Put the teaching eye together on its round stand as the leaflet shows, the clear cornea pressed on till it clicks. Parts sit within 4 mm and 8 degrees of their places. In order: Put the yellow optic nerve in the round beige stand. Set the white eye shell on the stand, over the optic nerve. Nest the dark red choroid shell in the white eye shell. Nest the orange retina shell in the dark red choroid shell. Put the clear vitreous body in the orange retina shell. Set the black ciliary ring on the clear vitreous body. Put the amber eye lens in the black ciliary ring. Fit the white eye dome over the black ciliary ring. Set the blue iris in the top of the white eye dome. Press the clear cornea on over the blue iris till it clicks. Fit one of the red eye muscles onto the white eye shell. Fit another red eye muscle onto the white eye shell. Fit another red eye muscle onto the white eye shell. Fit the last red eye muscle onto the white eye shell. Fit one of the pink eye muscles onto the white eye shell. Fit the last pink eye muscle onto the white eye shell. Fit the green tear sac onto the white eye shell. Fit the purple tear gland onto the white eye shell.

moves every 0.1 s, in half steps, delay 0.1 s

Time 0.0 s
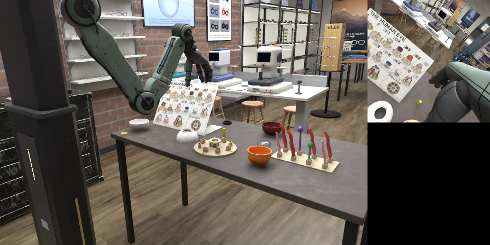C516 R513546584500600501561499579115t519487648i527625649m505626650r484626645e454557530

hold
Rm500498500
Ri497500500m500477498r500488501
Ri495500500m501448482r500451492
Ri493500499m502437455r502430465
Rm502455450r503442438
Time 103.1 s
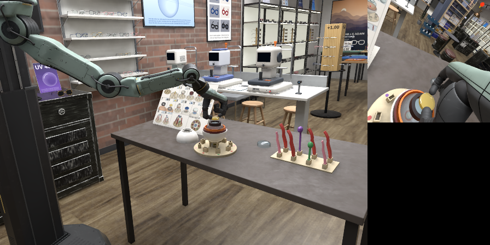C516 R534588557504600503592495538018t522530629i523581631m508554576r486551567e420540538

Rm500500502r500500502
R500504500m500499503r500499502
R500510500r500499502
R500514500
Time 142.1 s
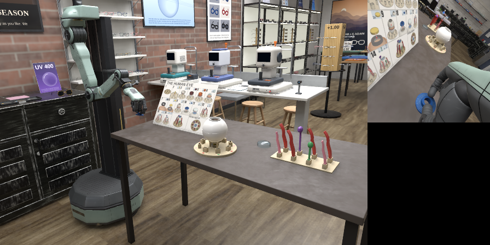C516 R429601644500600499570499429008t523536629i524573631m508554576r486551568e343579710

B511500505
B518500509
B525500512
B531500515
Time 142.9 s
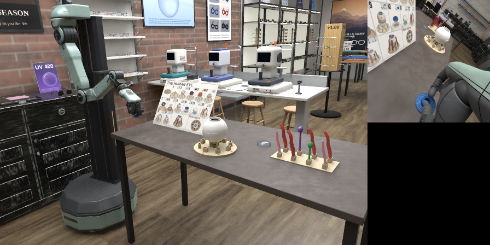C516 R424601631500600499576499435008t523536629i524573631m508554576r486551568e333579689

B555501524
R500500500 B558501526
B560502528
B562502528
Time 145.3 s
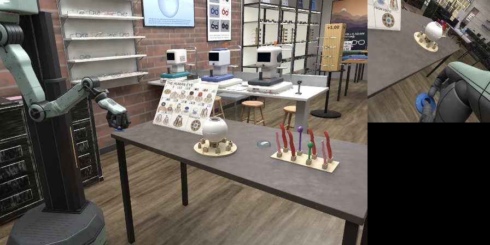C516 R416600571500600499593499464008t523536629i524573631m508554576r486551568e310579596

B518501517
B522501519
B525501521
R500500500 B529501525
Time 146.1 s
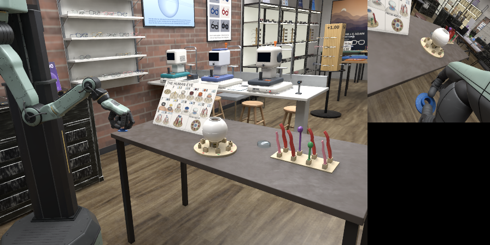C516 R421601568501600500598499480008t523536629i524573631m508554576r486551568e313579575

B545502542
B547502543
B550502546
R500500500 B553503549
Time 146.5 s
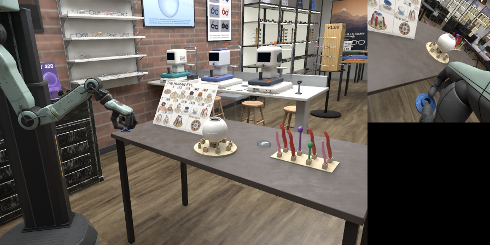C516 R425601567501600500600499494008t523536629i524573631m508554576r486551568e317579558

B555503551
B557503552
B559503554
B560503555
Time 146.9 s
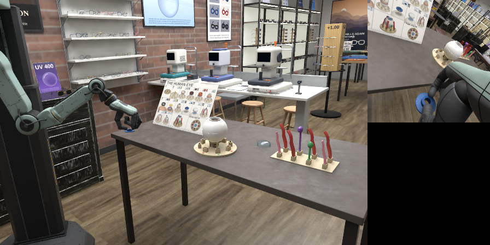C516 R431601565501600500599499511008t523536629i524573631m508554576r486551568e326579539

B562504557
B563504559
B564504558
B565504559
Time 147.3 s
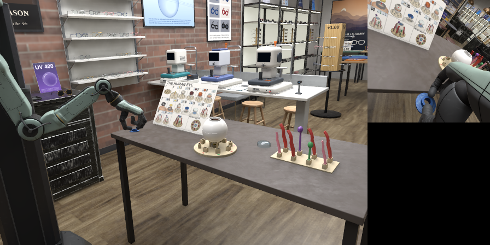C516 R437601565500600500596499529008t523536629i524573631m508554576r486551568e339579520

B566504560
B566504560
B566504560
B566504560
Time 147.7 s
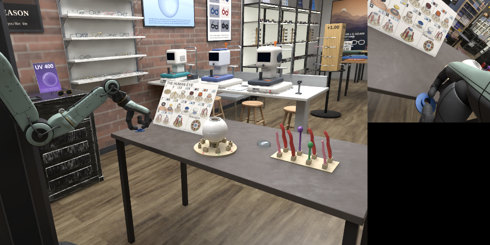C516 R444600566500600500588499547008t523536629i524573631m508554576r486551568e356579503

B565504560
B565504559
B565504558
B563504557
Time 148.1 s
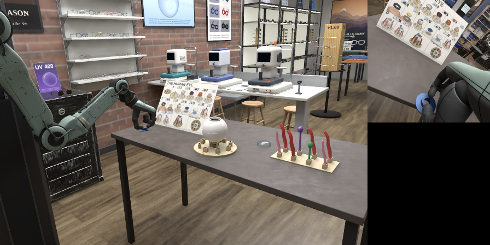C516 R450600569500600500578499563008t523536629i524573631m508554576r486551568e376579489

B561504555
B561503553
B559503551
B557503551
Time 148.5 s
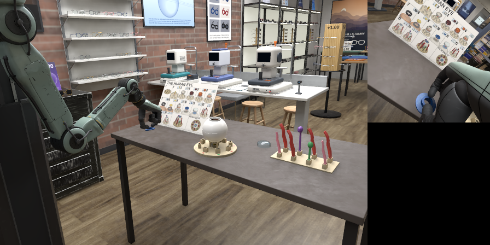C516 R456601572500600500566499576008t523536629i524573631m508554576r486551568e397579481

B555503549
B553503547
B550502544
B548502541
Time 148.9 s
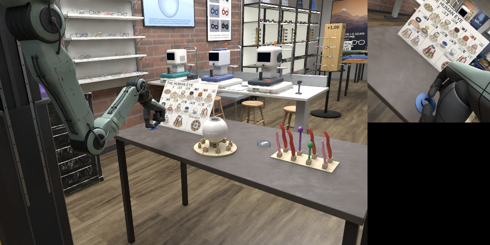C516 R459601575500600501554500584008t523536629i524573631m508554576r486551568e411579477

B546502540
B542502537
B539501534
B536501530
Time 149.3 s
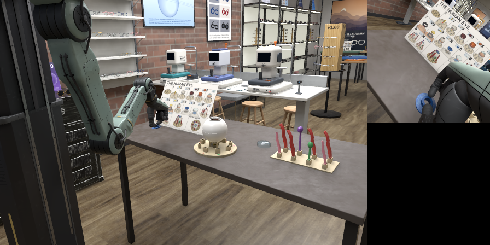C516 R463601579500600501542500591008t523536629i524573631m508554576r486551568e432579475

B533501528
R500500500 B530501525
B526501521
R500500500 B522500518
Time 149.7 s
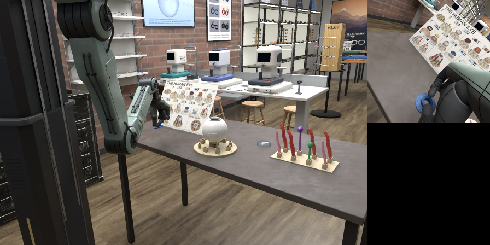C516 R465601581500600501534500594008t523536629i524573631m508554576r486551568e441579475

R500500500 B519500515
B515500513
B511500511
B507500508
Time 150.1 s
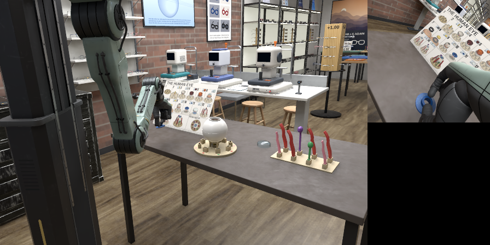C516 R467601582500600501530500595008t523536629i524573631m508554576r486551568e448579475

B504500505
hold
hold
R504496499 B500500500
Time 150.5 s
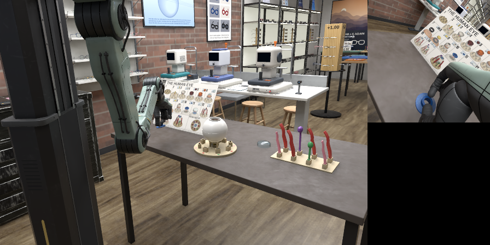C516 R467601582500600501529500596008t523536629i524573631m508554576r486551568e450579475

R524480490
R547464483500502500500
R570456473500504498500
R585456468500504498500
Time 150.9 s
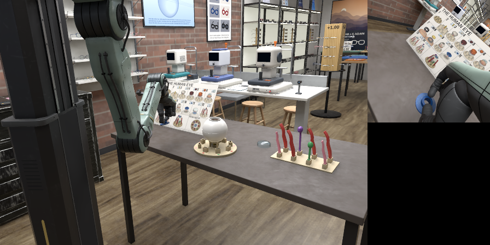C516 R475595580500600501530499595008t523536629i524573631m508554576r486551568e452579476

R593460468498504499500
R597466467497504497500
R597470467
R599474465500504498500
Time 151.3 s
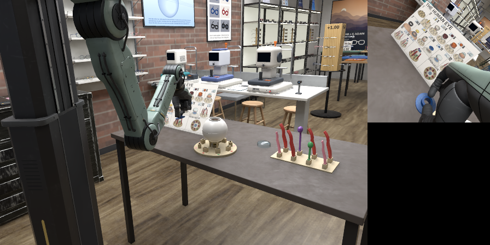C516 R496587572502600500533499594008t523536629i524573631m508554576r486551568e459577478

R600476464500504498500
R600480462497504497500
R598486463497504497500
R596492463499504496500
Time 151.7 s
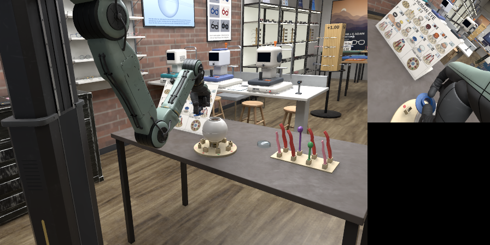C516 R521582563503600499536499593008t523536629i524573631m508554576r486551568e471574479

R581502469499506496500
R558508476
R530508487500504498500
R509502496500502498500
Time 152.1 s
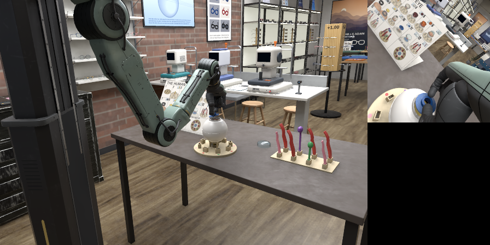C516 R534583558504600499539499592008t523536629i524573631m508554576r486551568e476573478

hold
hold
R498508500
R498516500
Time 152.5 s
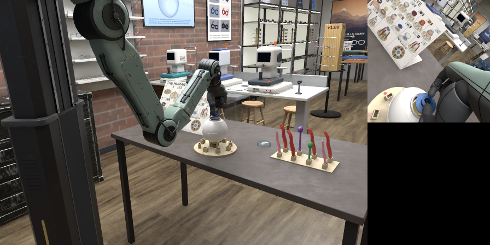C516 R534583558505600499539499592008t523536629i524573631m508554576r486551568e475573478

R498514500
R498510500
R500510500
R500512500
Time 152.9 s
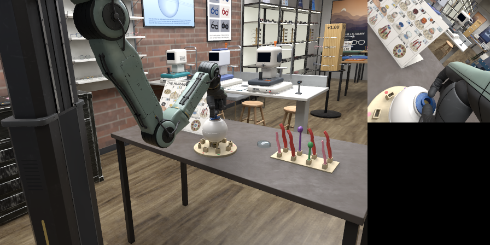C516 R534586558505600499539499592008t523536629i524573631m508554576r486551568e474574477

R500508500
hold
hold
R500498500
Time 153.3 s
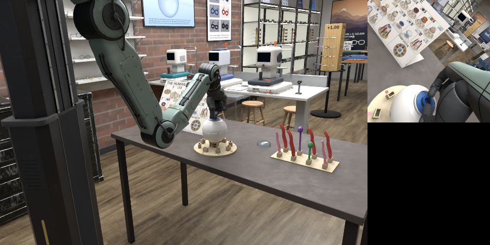C516 R534587558505600499539499592008t523536629i524573631m508554576r486551568e474574476

R500494500
hold
R499498502
R499504502
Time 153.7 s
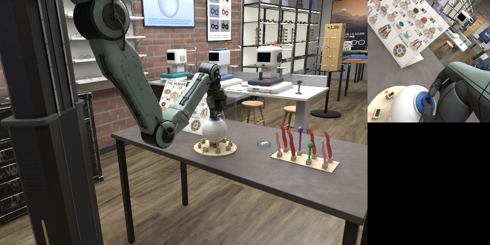C516 R534586558505600499539499592008t523536629i524573631m508554576r486551568e474574477

R500508502
R500506500
hold
hold
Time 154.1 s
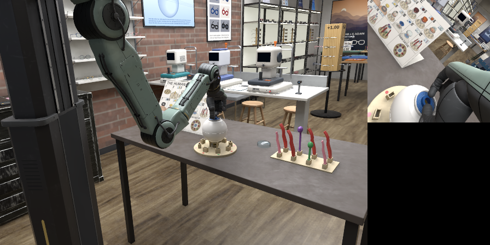C516 R534587559505600499539499592008t523536629i524573631m508554576r486551568e474574476

Rt500504498i501496499
R500500500t500501500i500499500
Rt500499500i500501500
hold
Rt500499500i500502500
Rt500498500
Rt500497500i499505500m500499504r500499503
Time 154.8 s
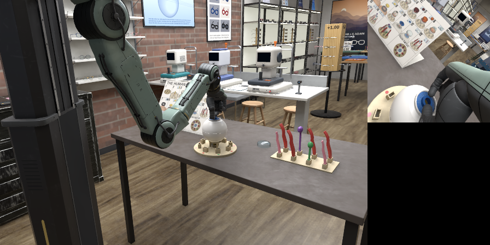C516 R534587559505600499539499592010t522535629i524575631m508554576r486551568e474574476

R500496500t500495500i499507500m500499508r500498507
R500480500t500497500m500498509r500497508
R500462500t500499500m500500507r500499507
R500454500m500500505r500499505
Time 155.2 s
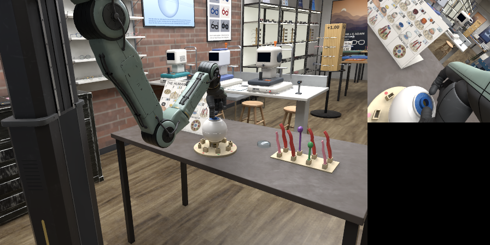C516 R534583559505600499539499592017t522530629i523582631m508552586r486548576e475573478

R500456500m500501504r500500503
R500472502
hold
hold
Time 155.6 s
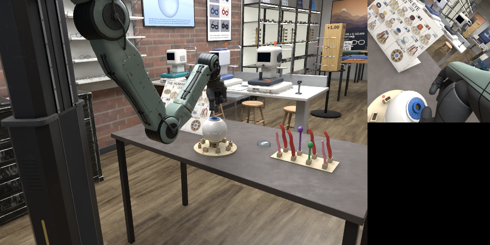C516 R534577559505600499539499592018t522531629i523582631m508553589r486548579e478572480

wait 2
Rt500498505i499504507m499500505
Rt500486515i500518517m499502524
Rt501471519i503533518m498526549
Rt500463512i505534509m500564551
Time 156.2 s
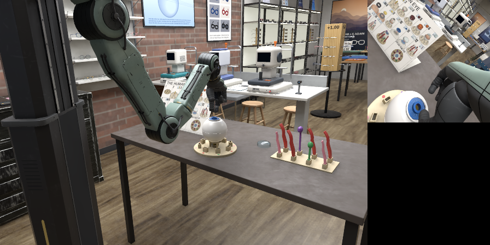C516 R534577559505600499539499592045t523516644i523603648m507557618r486548579e478572480

Rt499472503i506519502m501561532
Rt497485499i505505500m502542509
Ri504503499m501519500
hold
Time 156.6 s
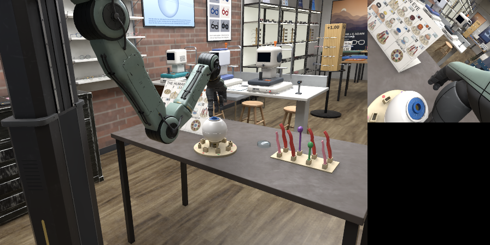C516 R534577559505600499539499592115t520487648i530622650m508622650r486548579e478572480

hold
R529496499t500502501i500496501m500497500
R560494500500502500500t500505501i500491501m500493500
R582508501t500509501i500489501m500490500
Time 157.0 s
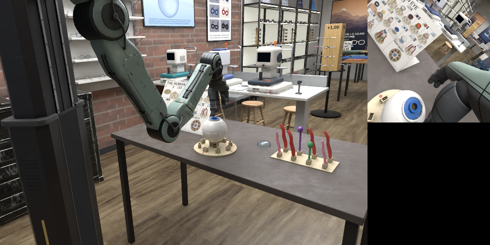C516 R540576559505600498539499592113t520489648i531619650m508622650r486548579e481570482

R593524501500502502500t500511501i500490500m500489500
R595538500t500509500i500490500m500489500
R591546503502504500500t500506500i500496500m500495500
R589554504502508500500t500503498i500497500m501495500
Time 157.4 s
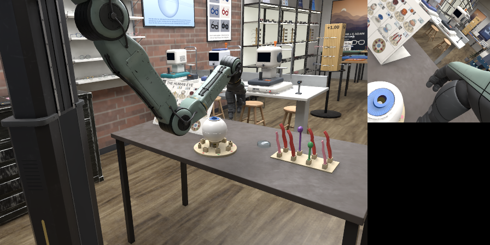C516 R561584560503600498541500591087t520502650i531607650m508609650r486548579e492564483

R587556504502510501500t499503499
R585560505504512501500t499502500m500497500
R581560504504514499500t499500500i500501500m500499500
R577560503502518500500t500507500i500497500m500497500r500500499
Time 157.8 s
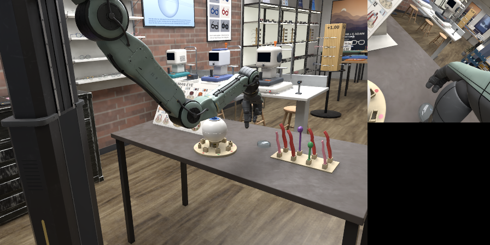C516 R580597561500600499549501587084t519504649i531606650m508606650r486548579e501558485

R571558504502518500500t500499500i500499500m500499500r500500501
R559554505503518497500t500502500r500500501
R546548502503516497500m500501500
R527532500501510498500
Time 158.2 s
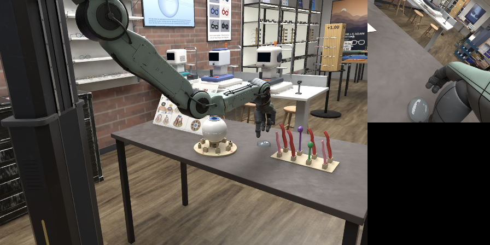C516 R593609562499600500560500580080t519506649i531605650m508605650r486548580e508550487

hold
hold
hold
hold
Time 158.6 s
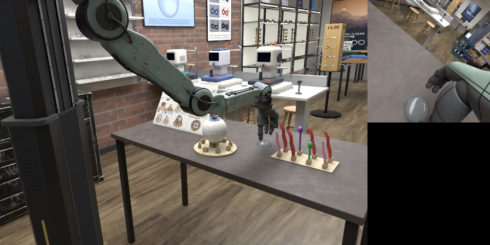C516 R594610562500600500561500579079t519507649i531605650m508605650r486548580e508550487

R497516507
R494530512
R496534509
R499532502
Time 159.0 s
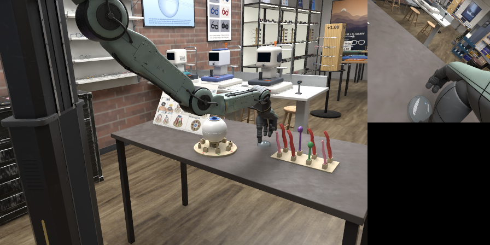C516 R594616563500600500561500579079t519507649i531605650m508605650r486548580e509549489

R500532498
R501528498
R502516500
R500504500
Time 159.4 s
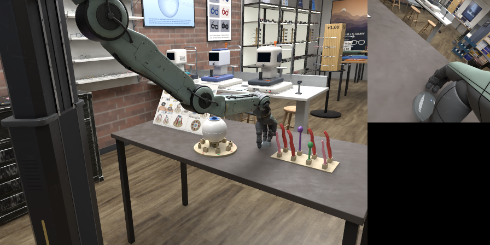C516 R594622563500600500561500579079t519507649i531605650m508605650r486548580e509548489

hold
hold
R500502500i500499500m500498500
Rt500503500i500496500m500495500
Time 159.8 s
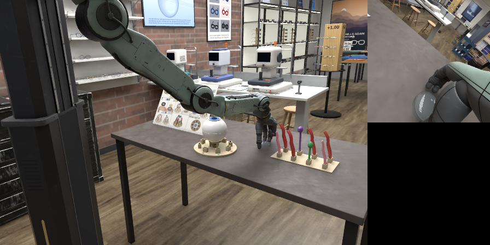C516 R594622563500600500561499579079t519507649i531605650m508605650r486548580e509548489

Rm500495500
Rt500503500i500496500m500495500
Rt500503500i500496500m500495500
R500500498t500503500i500496500m500495500
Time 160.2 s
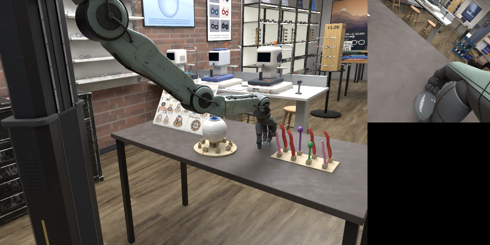C516 R594622563501600501561499579071t519510649i531601650m508600650r486548580e509548489

Rt500503500i500496500m500495500
Rt500503500i500495500m500495500
Rt500504500i500495500m500495500
Ri500495500m500499500
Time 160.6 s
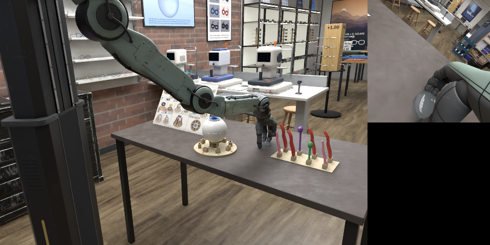C516 R594622563501600501561499579062t519513649i531594650m508594650r486548580e509548489

Rt500499500i500495500
Ri500494500
Rt500506499i500497499m500497499r500500499
Rt501520498i499493499m500491498r500500497
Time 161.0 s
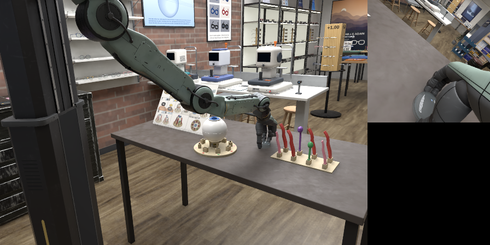C516 R594622563501600501561499579060t519512649i531590650m508593650r486549580e509548489

R500494500t502532495i499488498m500487497r500500496
R500484500t503533494i499485497m499485496r500500496
R498458500t503534493i498483496m499482495r500500497
R498440500i498482496r500500497
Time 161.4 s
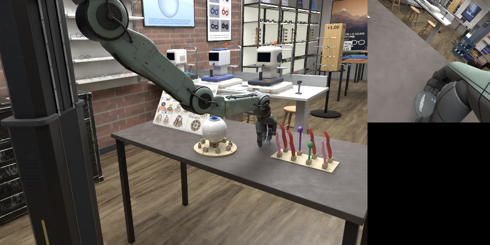C516 R594619563500600500561499579056t520516649i531591650m508593650r486549575e509548489

R500458498i498483497r500500497
R500486498t502534493m500483496r500501497
Rr500501497
hold
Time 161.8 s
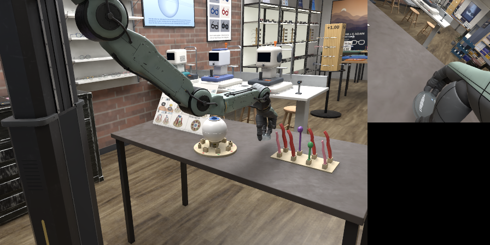C516 R593612563501600501561499579056t520516649i531590650m508592650r486549572e508550488

R496496501r500501497
R482474500
R465450498
R450438495r500501499
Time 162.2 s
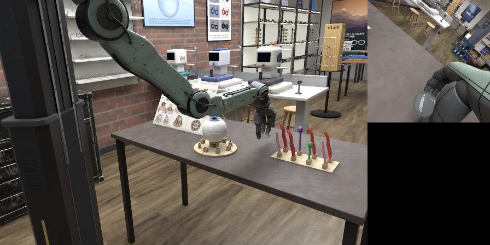C516 R591608563501600501561499579056t520516649i531590650m508592650r486550568e506551488

R441434495
R436432497
R427432497
R417436497
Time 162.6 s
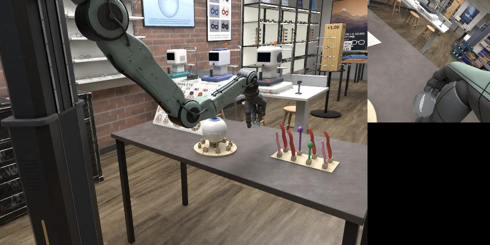C516 R575591562501600501561498579056t520516649i531590650m508592650r486551568e496561485

R411440496498500500500
R404446496
R401456497499500502500
R396470496
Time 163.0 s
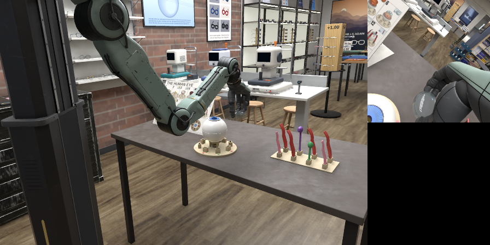C516 R555579561502600501562498579056t520516649i531590650m508592650r486551568e486567483

R394484496
R407500497
R428516498
R457520500
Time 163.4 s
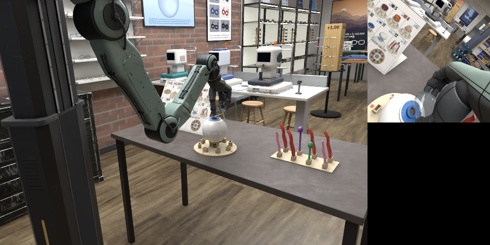C516 R535578560502600501562498579056t520516649i531590650m508592650r486551568e475573480

R484510500
R498502500500500500500
R500500500
hold
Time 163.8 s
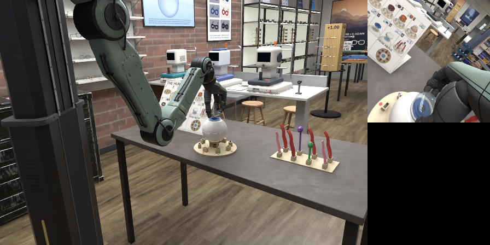C516 R533580560502600501562498579056t520516649i531590650m508592650r486551568e473574479

R500500498t501533493m500483495
R499500496
R499506496
R500512498
R500516500
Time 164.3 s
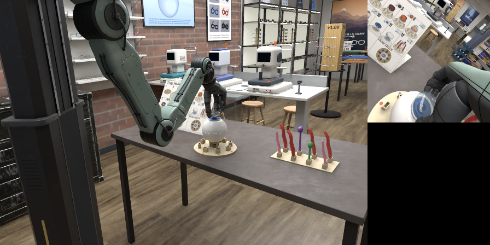C516 R533581559502600501562498579056t519516649i531590650m508592650r486551568e472574479

R500518500
R500516500
R500510500
R498508500
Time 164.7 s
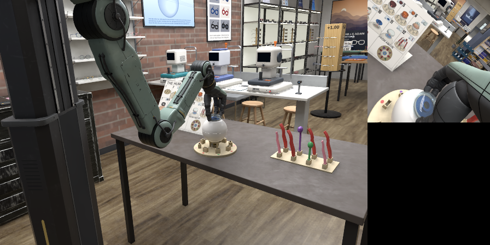C516 R533584559502600501562498579056t519516649i531590650m508592650r486551568e471575477

R498512500
hold
R500510498
R500508500
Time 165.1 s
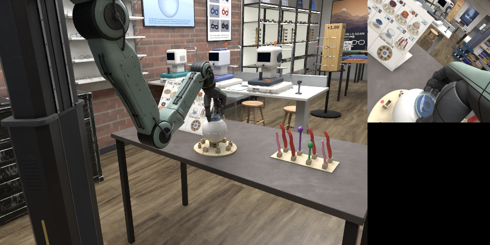C516 R532585559502600501562498579056t519516649i531590650m508592650r486551568e471575477

R500504500
R500500498
R500496498
R500492498
